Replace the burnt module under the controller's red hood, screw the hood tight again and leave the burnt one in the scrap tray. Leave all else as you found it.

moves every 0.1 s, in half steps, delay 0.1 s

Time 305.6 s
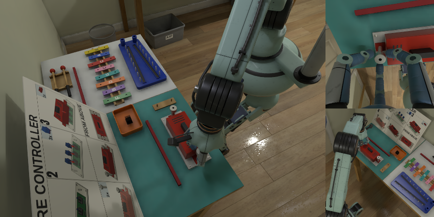C554 R526639313500600500520500598032t500476646i521512646m479512646e559532380

R500502500
hold
R500502500500494500500
R502502501500484500500
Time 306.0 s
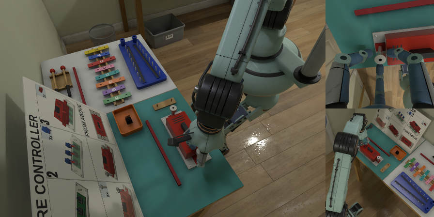C554 R526639313500600500518500598034t500475646i522512646m479512646e559532380

R502500501500468500500
R500498500500454500500
R498500499500442500500
R498500499500428500500
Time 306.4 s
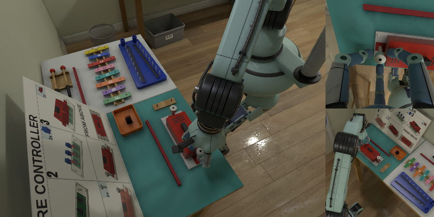C554 R526639313500600500492500600034t500475646i522512646m479512646e559532380

R500500500500416500500
R500500500500404500500
R500500500500396500500
R500500500500394500500
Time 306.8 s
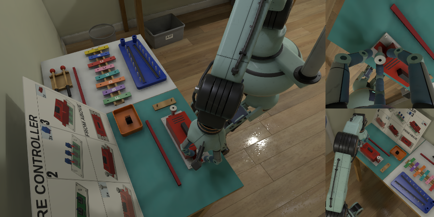C554 R526639313500600500425500566034t500475646i522512646m479512646e559532380

R502500501500394500500
R502502501500394500500
R500502500501394498500
R498500499501394498500
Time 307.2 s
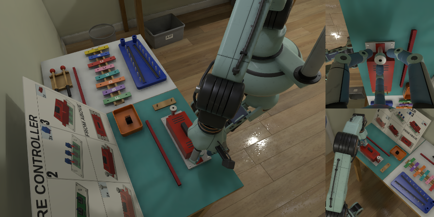C554 R526639313500600500400500502034t500475646i522512646m479512646e559532380

R500500500500394500500
R499500502500396500500
R500500500500396500500
R500500500500394500500
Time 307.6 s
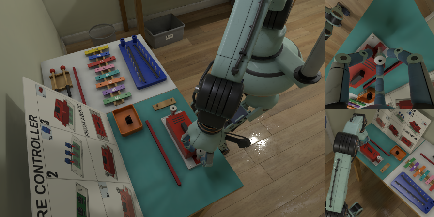C554 R526639313500600500437500423034t500475646i522512646m479512646e559532380

R500500500500396500500
R500500500500396500500
R501500498500394500500
R501500498500394500500
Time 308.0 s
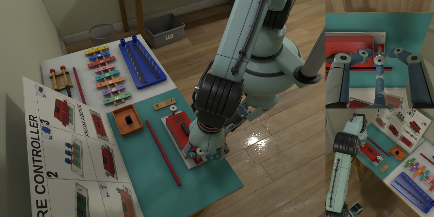C554 R526639313500600500511500401034t500475646i522512646m479512646e559532380

R500500500500394500500
R500500500500394500500
R500500500500394500500
R500500500502394501500
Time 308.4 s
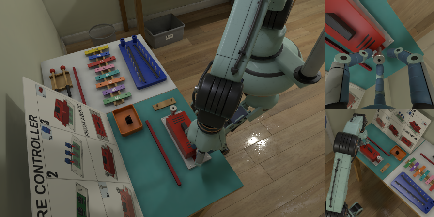C554 R526639313500600500572500431034t500475646i522512646m479512646e559532380

R500500500502394501500
R500500500500394500500
R500500500500396500500
R500500500500396500500
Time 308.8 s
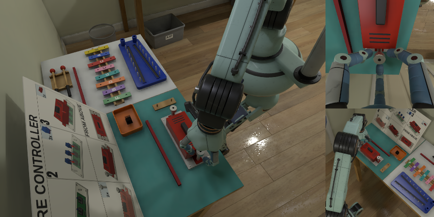C554 R526639313500600500599500514034t500475646i522512646m479512646e559532380

R500500500500394500500
R497500501500396500500
R497500501500418500500
R500500500500460500500
